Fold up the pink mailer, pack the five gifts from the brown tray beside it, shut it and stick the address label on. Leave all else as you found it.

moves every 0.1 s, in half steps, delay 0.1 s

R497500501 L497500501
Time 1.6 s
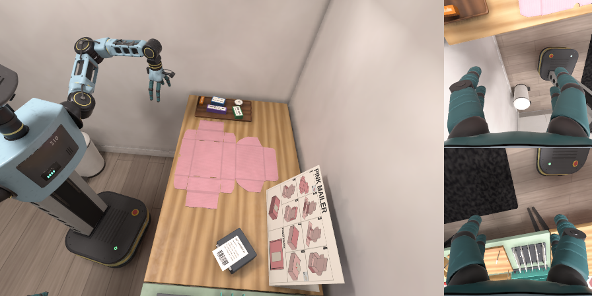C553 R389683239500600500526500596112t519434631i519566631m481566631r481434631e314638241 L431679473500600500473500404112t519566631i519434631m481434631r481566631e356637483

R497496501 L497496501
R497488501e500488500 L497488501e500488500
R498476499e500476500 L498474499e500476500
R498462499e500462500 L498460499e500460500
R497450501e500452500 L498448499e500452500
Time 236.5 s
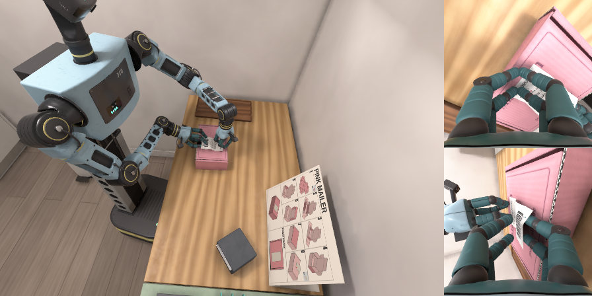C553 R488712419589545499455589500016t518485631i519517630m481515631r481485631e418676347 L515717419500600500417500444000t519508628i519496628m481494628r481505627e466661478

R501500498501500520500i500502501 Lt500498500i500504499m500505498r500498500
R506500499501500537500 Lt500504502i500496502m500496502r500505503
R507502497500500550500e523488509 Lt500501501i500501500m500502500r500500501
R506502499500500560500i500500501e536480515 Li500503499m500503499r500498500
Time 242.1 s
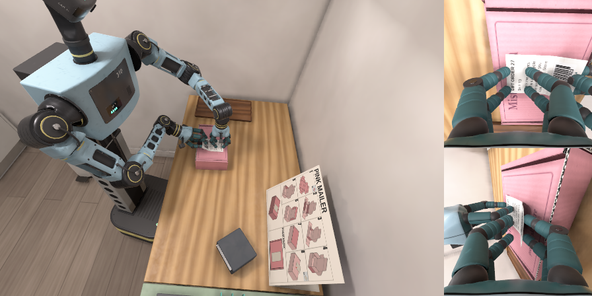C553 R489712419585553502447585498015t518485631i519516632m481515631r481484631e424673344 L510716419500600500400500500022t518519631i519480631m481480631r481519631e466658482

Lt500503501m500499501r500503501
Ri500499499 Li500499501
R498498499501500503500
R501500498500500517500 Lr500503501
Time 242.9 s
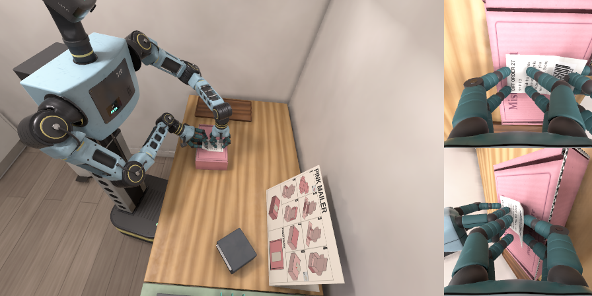C553 R489713419576566502435576498015t518485631i519515631m481515631r481484631e425672344 L510716419501600500400501500024t518520631i519481631m481481631r481520631e466658482

R491500499500500546500
R481498499500500536500 Lr500501500
R472496498501500527500 Lt500501500i500497501
R462494499500500517500i500501500 Lm500497501r500499500
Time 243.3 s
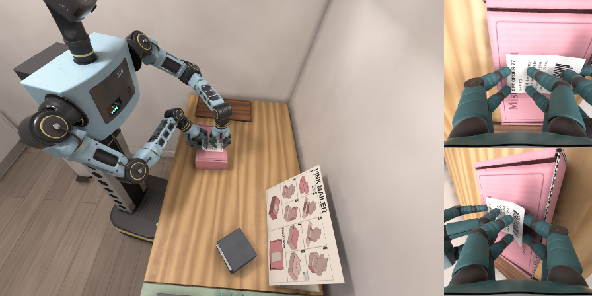C553 R488714419555584502417555498014t518485631i519515631m481515631r481484631e427671347 L510716419501600500400501500024t518521631i519481631m481481631r481521631e466658482

R458492498 Lt501500500
R465494498
Lt500499500
hold
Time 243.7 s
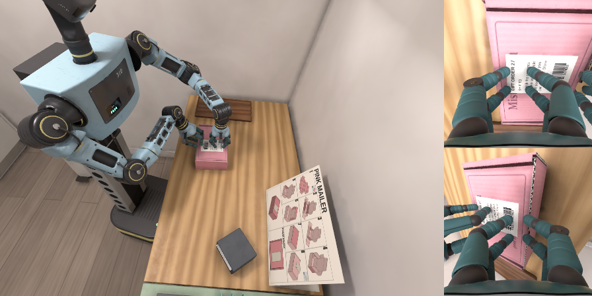C553 R481713418549587502413549498015t518485631i519515631m481515631r481484631e426671347 L510716419501600500400501500025t519521631i519480631m481480631r481521631e466658482

hold
Lt500499500
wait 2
R460478495499504494500 L496490499t500494500i500503501m500503501r500494500
R426458484500506490500 L491476499i500504501m500504501
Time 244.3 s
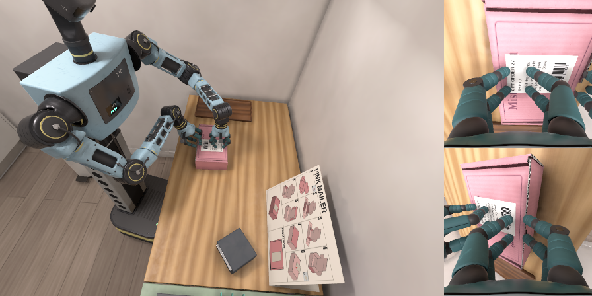C553 R481713418549587502413549498015t518485631i519516631m481515631r481484631e426672347 L510716419501600500400501500024t519520631i519480631m481480631r481520631e466658482

R414446451499506487500 L477472499t500494500i500505500m500505500r500494500
R430448414499506487500 L461476497t500496500i500506500m500506500r500495500
R452456382500504490500 L450488500t500492497i500513495m500513495r500488495
R469462368498502492500 L450496500t500499500i500504500m500504500r500498500
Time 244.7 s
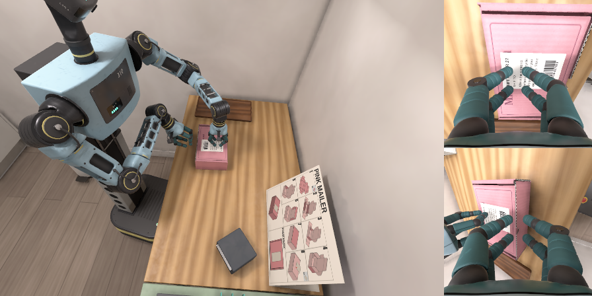C553 R469705410555584500416555500015t518485631i519516631m481515631r481484631e422674339 L506713419500600500400500501011t519513631i519485632m481485632r481513631e466658484

R478464362498502492500 L464506500
R482468369 L480516501
R486476406499502494500 L493524500
R492486448 L497524501i500499500m500499500
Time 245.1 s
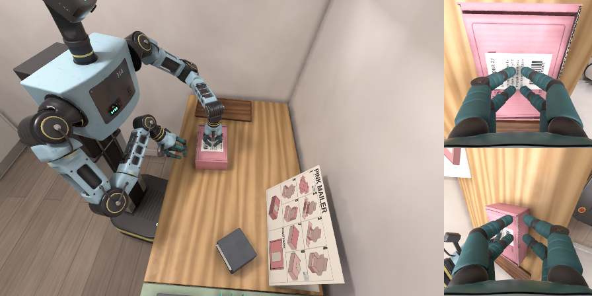C553 R465699388558581500419558501015t518485631i519516631m481515631r481484631e416672318 L501714419500600500400500500007t519512631i519489631m481489631r481511631e464658486

R496494481498500499500 L497518501
hold
hold
hold
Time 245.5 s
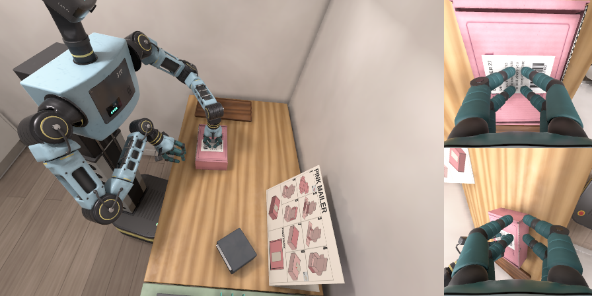C553 R465698384559581500419559501015t518485631i519516631m481515631r481484631e414670312 L500716419500600500400500501008t519512631i519488631m481488631r481512631e463659486

Lt500511500i500487500m500487500r500512500
Lt500522500i500471499m500471499r500524500
Lt500528500i500455497m500455497r500534499
Lt500529499i500452494m500452494r500529499
Lt500519499i500460492m500460492r500519499
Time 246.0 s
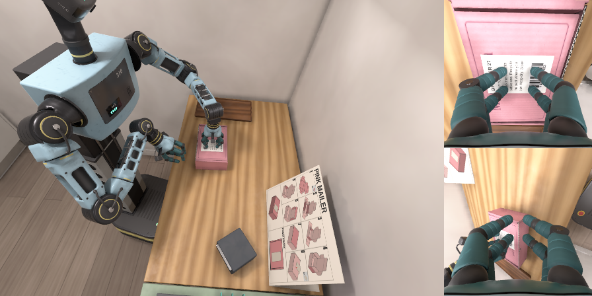C553 R465698384559581500419559501015t518485631i519516631m481515631r481484631e414670312 L500716419500600500400500501047t519532632i519468631m481468631r481531632e463659486

Li500479495m500482496
Lt500503500i500505503m500506503
Li500515506m500515506
Li500516505m500515505
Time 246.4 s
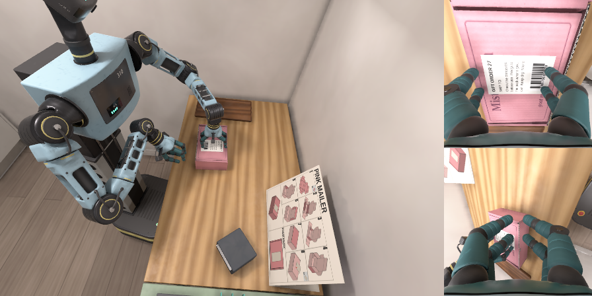C553 R465698384559581500419559501015t518485631i519516631m481515631r481484631e414670312 L500717419500600500400500500097t519550631i519437627m481438627r481549631e463659486

R497500501
Li500506501m500506501
Li500505501m500505501
Lm500505501
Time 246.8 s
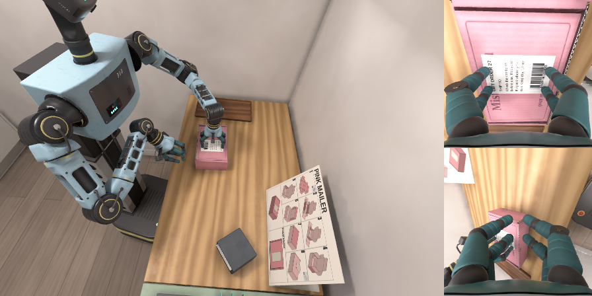C553 R465698384559581500419559501015t518485631i519516631m481515631r481484631e414670312 L501717419500600500400500500086t519550631i519449631m481448631r481550631e463659486

Li500504501m500505501
Lm500505501
L497506501
L497508501i500504501
Lm500505501
hold
L497508501
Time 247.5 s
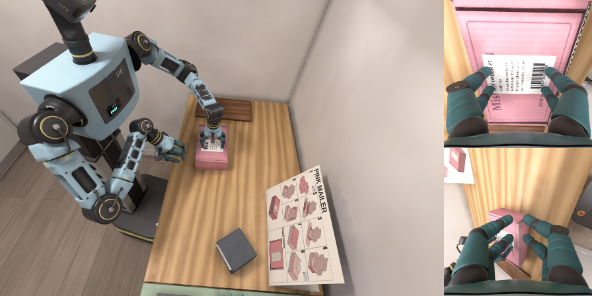C553 R465698384559581500419559501015t518485631i519516631m481515631r481484631e414670312 L501717419501600500400501500085t519550631i519450631m481449631r481550631e463659486

hold
Lm500505501
L496508499
Lm500506500
hold
R499498494t500488500i500512500m500512501r500488500 L496488502
R498494484t500476500i500524500m500524501r500476500 L495454504m500506501
R498492474t500471500i500531500m500531500r500469500 L493426517
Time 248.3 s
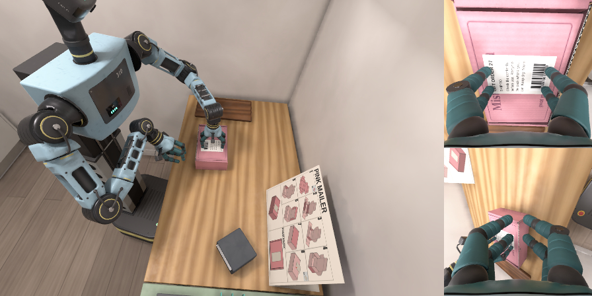C553 R465698384559581500419559501026t518479631i519521631m481520631r481480632e414670311 L500716419501600500400501500083t519550631i519451631m481452631r481550631e463659486

R496490471t500478500 L489414541i500499500m500499500
R496490471m500514499 L482424565m500496500e492454565
R496488471 L480438586i500497499
R497490476 L478450596
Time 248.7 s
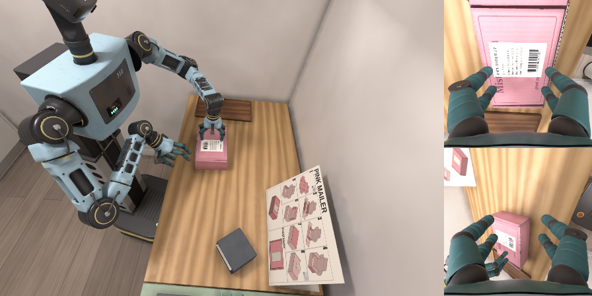C553 R465697379559581500419559501078t518453632i519547631m481547631r481453632e412668307 L499703426501600500400501501083t519550631i519452632m481452631r481550631e462652495

R498494484 L476458602
L477460605
L477460605
L480466586
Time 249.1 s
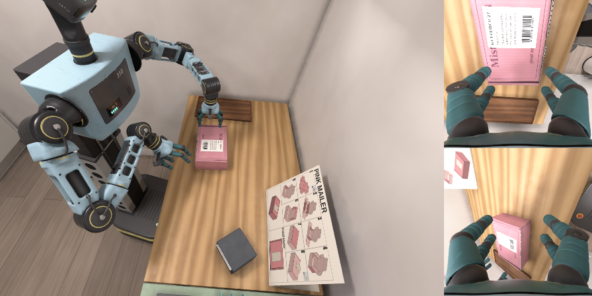C553 R465696377559581500419559501080t518452632i519548631m481548631r481452631e412667305 L496697441500600500400500501085t519550631i519450631m481451632r481550631e457644507

L486478553
L493488522
hold
hold
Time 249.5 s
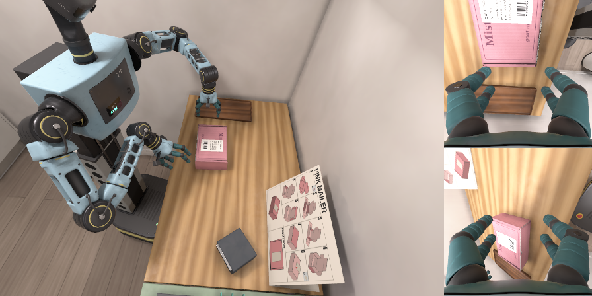C553 R465696377559581500419559501080t518452632i519548631m481548631r481452631e412667305 L493693452500600500400500501085t519550631i519450631m481451632r481550631e451632515

hold
hold
hold
hold
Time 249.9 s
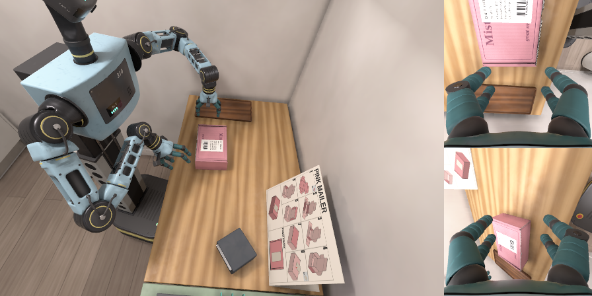C553 R465696377559581500419559501080t518452632i519548631m481548631r481452631e412667305 L493693452500600500400500501085t519550631i519450631m481451632r481550631e451632515

hold
hold
hold
hold
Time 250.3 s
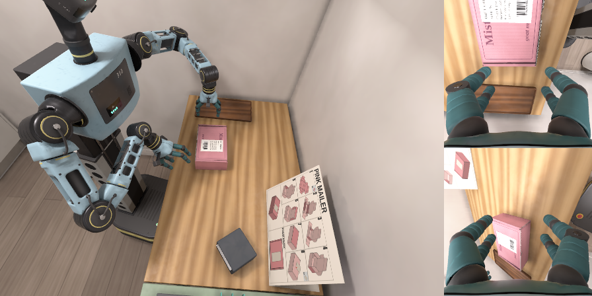C553 R465696377559581500419559501080t518452632i519548631m481548631r481452631e412667305 L493693452500600500400500501085t519550631i519450631m481451632r481550631e451632515

hold
hold
hold
hold
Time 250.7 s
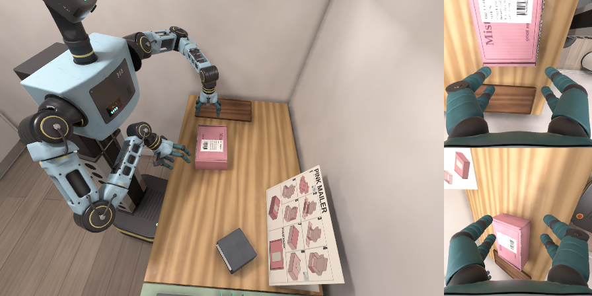C553 R465696377559581500419559501080t518452632i519548631m481548631r481452631e412667305 L493693452500600500400500501085t519550631i519450631m481451632r481550631e451632515

done
